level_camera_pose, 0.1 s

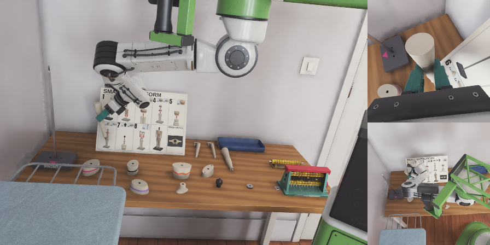R -319 513 1207, -67 73 10, 16 0 99, 24. Base. Camera 683, 4 38 92, 99 -10 0
R420628552433573510516500599024 B500500500

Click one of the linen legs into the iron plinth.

R405628552424565503504500600000
